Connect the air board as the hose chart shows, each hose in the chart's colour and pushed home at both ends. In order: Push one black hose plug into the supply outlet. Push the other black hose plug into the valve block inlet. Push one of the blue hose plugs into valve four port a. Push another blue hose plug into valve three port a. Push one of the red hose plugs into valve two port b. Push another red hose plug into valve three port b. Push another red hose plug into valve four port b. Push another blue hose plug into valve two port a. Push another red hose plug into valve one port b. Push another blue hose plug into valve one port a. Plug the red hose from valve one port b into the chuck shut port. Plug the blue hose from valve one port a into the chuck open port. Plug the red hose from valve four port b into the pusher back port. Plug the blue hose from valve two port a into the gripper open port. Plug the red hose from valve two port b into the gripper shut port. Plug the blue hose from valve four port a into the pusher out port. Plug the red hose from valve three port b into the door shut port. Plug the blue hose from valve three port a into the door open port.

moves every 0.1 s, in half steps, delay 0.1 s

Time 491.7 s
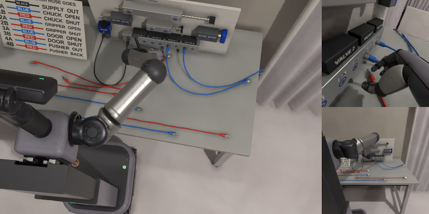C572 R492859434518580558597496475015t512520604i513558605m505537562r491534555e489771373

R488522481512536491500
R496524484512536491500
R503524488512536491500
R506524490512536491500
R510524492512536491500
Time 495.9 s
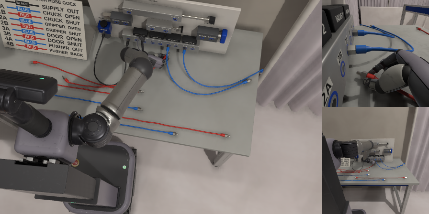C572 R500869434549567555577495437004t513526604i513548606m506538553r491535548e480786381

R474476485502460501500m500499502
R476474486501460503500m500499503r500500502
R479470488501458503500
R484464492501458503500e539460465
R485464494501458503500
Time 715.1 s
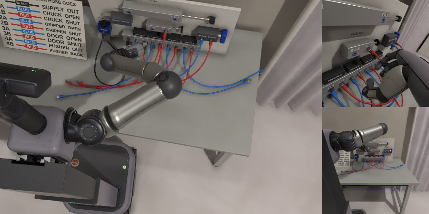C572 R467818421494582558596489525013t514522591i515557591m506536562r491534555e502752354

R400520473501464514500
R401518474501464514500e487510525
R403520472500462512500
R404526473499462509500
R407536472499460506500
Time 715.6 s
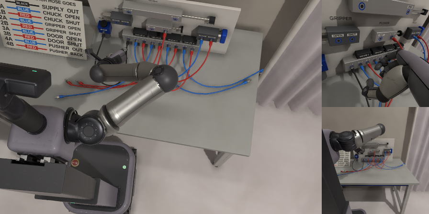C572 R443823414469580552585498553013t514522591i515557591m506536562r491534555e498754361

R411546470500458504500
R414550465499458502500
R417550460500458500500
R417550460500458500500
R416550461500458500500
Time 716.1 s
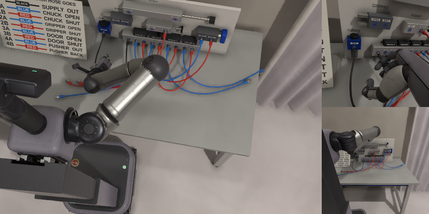C572 R425833407455579541566500575013t514522591i515557591m506536562r491534555e490759373

R416552466500458500500e456542543
R416552466500458500500
R417550467500458500500
R418548465499458502500
R421552465499458502500
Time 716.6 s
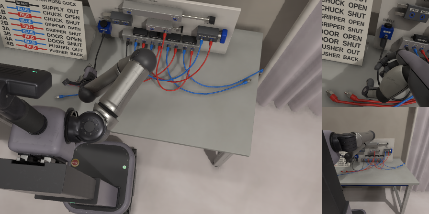C572 R407844399444579524540499592013t514522591i515557591m506536562r491534555e478768382

R423558466500458500500
R428564464500458500500
R434568463500458500500
R437570460500458500500
R441570462500458500500
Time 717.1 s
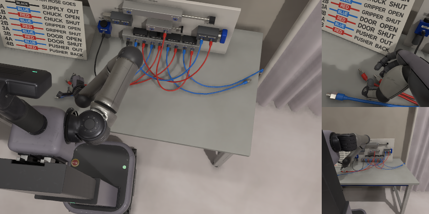C572 R391858391439579506509500600013t514522591i515557591m506536562r491534555e466778387

R451560469500466500500
R463544476500474500500
R479524485
hold
R498502496500498500500
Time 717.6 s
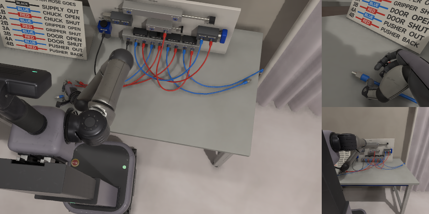C572 R382869385439579493488499599013t514522591i515557591m506536562r491534555e460784389

hold
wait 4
R499500502
hold
hold
R498500499
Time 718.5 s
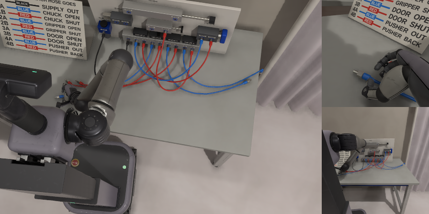C572 R382869385439579493487500599013t514522591i515557591m506536562r491534555e460784389

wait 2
R485510498
R472522497
R468528495
R477526496
R489520498
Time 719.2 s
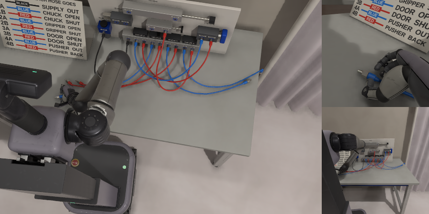C572 R378873385439579493487500599013t514522591i515557591m506536562r491534555e456789388

R497514498
hold
R498506499m499500501r501500501
hold
Rt500505500i500495501r500500501
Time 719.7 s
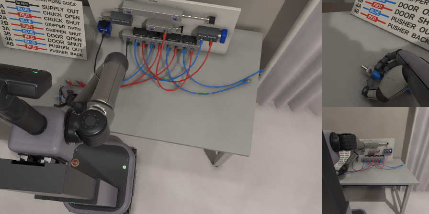C572 R377874385440579493487499599012t514522591i515557591m505536561r492534555e455790388

hold
Ri500495500
Rt500502500i501494500
Ri501494500
Rt500501500i500499500
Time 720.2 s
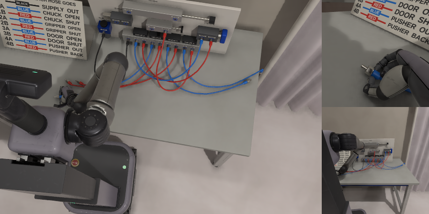C572 R377875385440579493487499599004t514527591i515550593m505536561r492534555e455790388

hold
Rt501504497i501493496m500500501r500501500
Rt501509495i502487493m500500498r500500498
Rt501513493i503484491
Rm501500497r500500498
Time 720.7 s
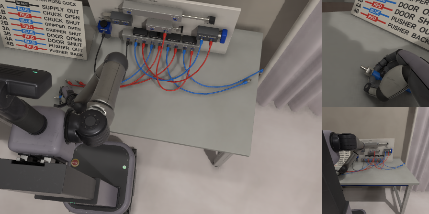C572 R377875385440580493487499599002t515527590i515548592m505536560r491534553e455790388

Rt502513493r500500498
Ri503486492m500500497r500500498
Rr500500498
Rm500500497r500500498
hold
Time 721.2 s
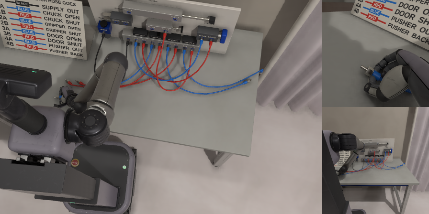C572 R377875385440580493487499599001t515527590i516547591m505536556r491534551e455790388

R501494498t502514493m500501498r500500498
R501478498
R510460503499508502500
R524450514500522504500t501511496i502490495m500501499r500501498
R540448524500534507500t500507498i501493497
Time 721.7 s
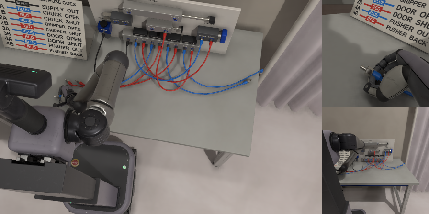C572 R379869386439579495492500600002t515527590i515547592m505537553r491535549e457786389

R545448527500540507500r500501498
R546448528500540507500r500501499
R546448528500540507500
R548450529499540506500
R550452530497542505500
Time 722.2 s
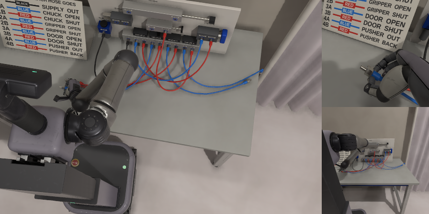C572 R389858392436575514522500598003t514527591i515547592m505538553r491536547e467782387

R553454529493542503500
R554454530492540502500
R555454533492540502500
R554454534491540499500e542472481
R554454534491540499500
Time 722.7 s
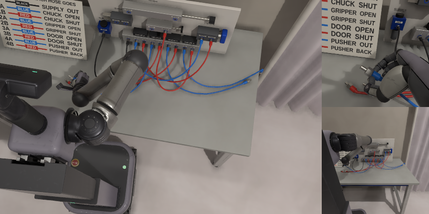C572 R402848400441575529551506586003t514527591i515547592m505538553r491536547e476776383

R554454534490540501500
R552456533492542502500
R552456533492542502500
R552458533491540499500
R553458536490540501500
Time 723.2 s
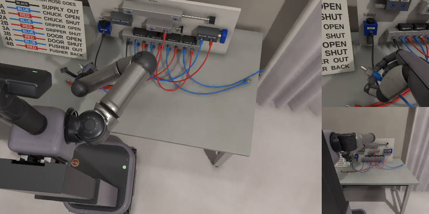C572 R414838408451577541575512566003t514527591i515547592m505538553r491536547e484769379

R553460536489540503500
R553462536490540506500
R550464537489540507500
R550466537490540508500
R548468536489538507500
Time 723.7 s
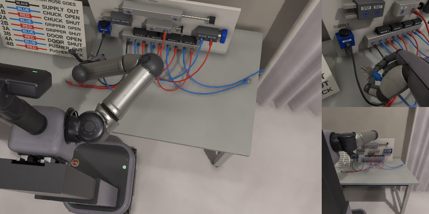C572 R428830417462579548591521536003t514527591i515547592m505538553r491536547e489764374

R547468535489538507500
R545470534488538509500
R546470532489540510500
R544474536488538509500e509496489
R540482538484536511500
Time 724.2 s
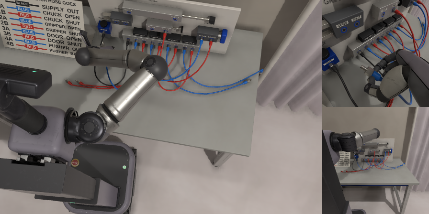C572 R438824424470581550595529509003t514527591i515547592m505538553r491536547e492761370

R535494542481534512500
R533500546480532514500
R526506546482524510500t502509496i502492495
R517508545490514506500t502511495i502490494
R507508535t502512494i502489493
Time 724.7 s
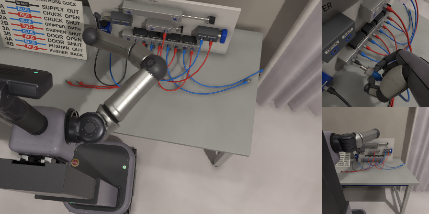C572 R445825434473585545592537485003t515527590i517547592m505538553r491536547e490762372

Rt501510495i501490494
Rt501507497i499493496
R498498499
hold
hold
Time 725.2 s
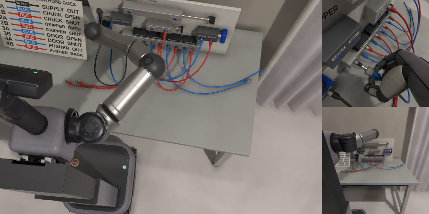C572 R446825436473585545592537484003t514527590i515547592m505538553r491536547e489762373

hold
hold
R497498498
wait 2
R498498503
R497498510499500502500
R498498520
R499500525
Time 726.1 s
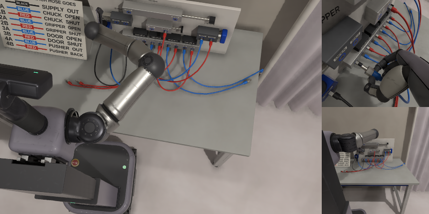C572 R445825438473585545591537484003t515527590i515547592m505538553r491536547e489762374

R499500530
R500500531498500499500
R499498525
R498498520
R498498511
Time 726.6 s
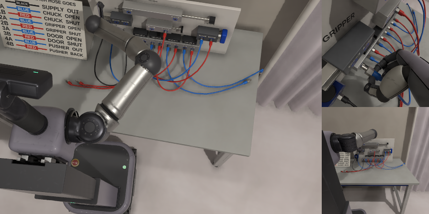C572 R446826444473586544591537484003t515527590i515547592m505538553r491536547e486762376

hold
hold
hold
R497500505
R498500511
R497500512
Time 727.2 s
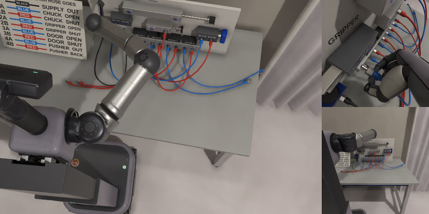C572 R446826446473586544591537484003t515527590i515547592m505538553r491536547e485762377

hold
R498498503
hold
R498498503
R498500503
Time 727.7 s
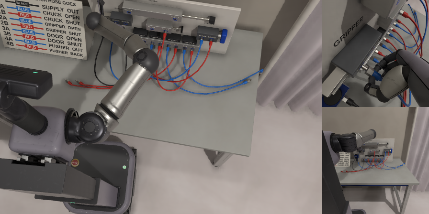C572 R446826447473586544591537484003t514527590i515547592m505538553r491536547e484763378

R497500505i502492496
R497498505t502509497i502491495
R499496506t502510496i502489494
Rt503512495i502488493
Rt503513494i502486491
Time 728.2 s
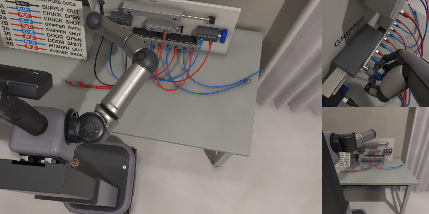C572 R446826447473586544591537484002t514528590i516547592m505538553r491536547e484763378

R498496508t504514493i503485490
hold
hold
hold
R499496502
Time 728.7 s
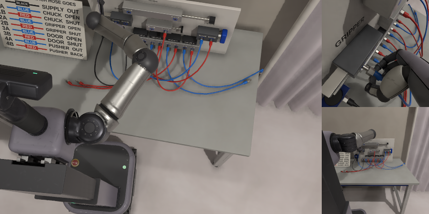C572 R446826447473586544591537484001t514528590i515547592m505538553r491536547e484763378

R499498497
R500500496
R500502496
hold
Rt502510496i502489494
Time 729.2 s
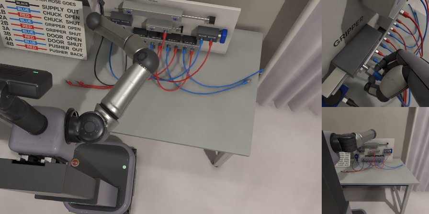C572 R446826447473586544591537484002t515528590i515547592m505538553r491536547e485763377

Rt501506498i501493496
hold
hold
hold
hold
hold
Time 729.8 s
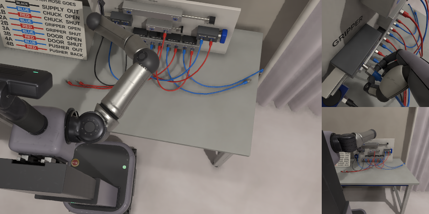C572 R446826447473586544591537484003t515527590i515547592m505538553r491536547e485763377

R494500499
R494502499
R493502500
hold
R497498501
hold
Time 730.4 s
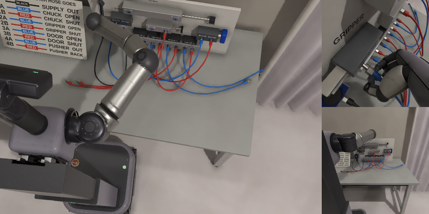C572 R446827447473586544591537484003t515527590i515547592m505538553r491536547e484763378

R499498502
hold
R496498502
hold
R499498502
R499498502
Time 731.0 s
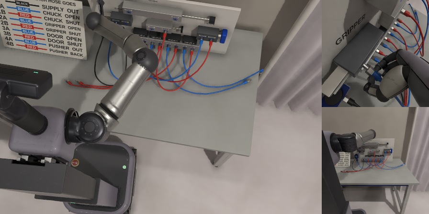C572 R445827447473586544591537484003t515527590i515547592m505538553r491536547e484763378

hold
Rt501508497i502491495
Rt501509496i502490494
Rt501511495i502488493
Rt502512494i503487491
Rt502515492i503485489
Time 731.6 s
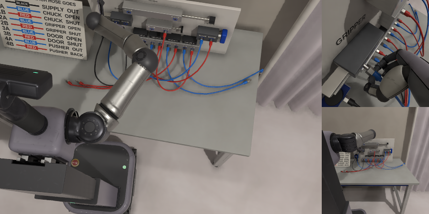C572 R446827447473586544591537484002t515528590i516547592m505538553r491536547e484763378

R499496502i503484489
R500494500
R502492501501500503500t502515493
R501492503
R500494504500500500500
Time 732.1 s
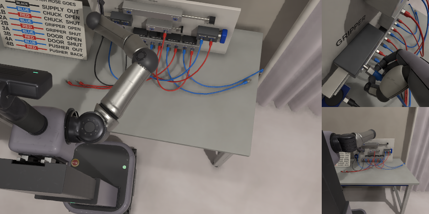C572 R446827447472585544591538484001t515528590i515547592m505538553r491536547e484763378

R499494506500498496500
R499494506499498497500
R499496506501500503500
R499496506501500503500
R499496506500500500500
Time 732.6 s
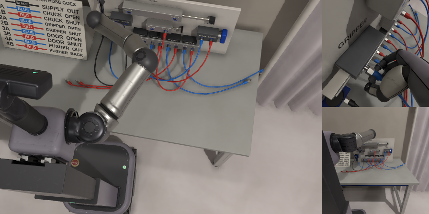C572 R446826448472585544591538484001t514528590i515547592m505538553r491536547e484763378

hold
hold
R497496505501500498500
hold
hold
